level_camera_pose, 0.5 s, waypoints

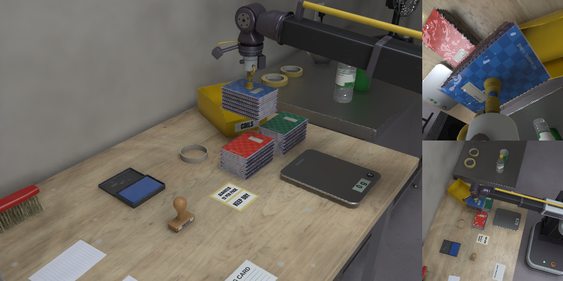R 101 443 1089, 0 100 0, -34 0 94, 0. Camera 636, -1 49 87, 100 2 0
R525611522500600500466500594000

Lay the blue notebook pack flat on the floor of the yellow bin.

R515614567500600500503500600000
